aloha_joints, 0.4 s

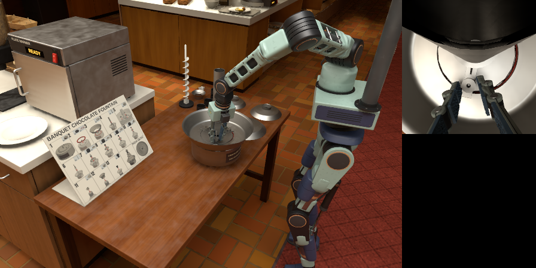R joints -67 65 -48 110 65 33 31, 465 167 140, 14 -17 -98, -77 -64 0, 31. Torso joints 446. Base. Camera 151 1313 923, 27 -80 -54, -95 -33 1
[-1.168, 1.126, -0.845, 1.924, 1.127, 0.580, 0.533, 0.22, 0.446, 0.000, 0.000, 0.000]

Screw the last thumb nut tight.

[-1.078, 1.025, -0.722, 1.994, 1.183, 0.422, 0.097, 0.22, 0.447, 0.000, 0.000, 0.000]
